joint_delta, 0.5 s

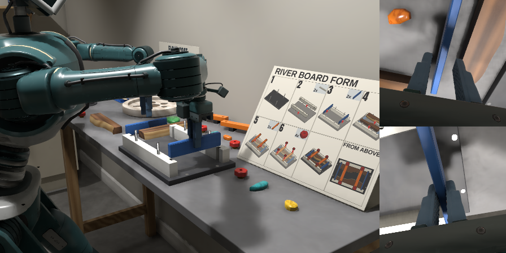R joints 96 19 -97 96 -85 84 -125, 437 -23 89, 1 1 -100, 37 -93 0, 11. L joints 73 88 -75 120 89 -89 -126, 345 391 73, 0 -1 -100, 36 -93 1, 30. Torso joints 378. Base. Camera 222 -1056 456, 18 94 -29, 98 -20 -2

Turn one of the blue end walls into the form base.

R495497497494495496498489
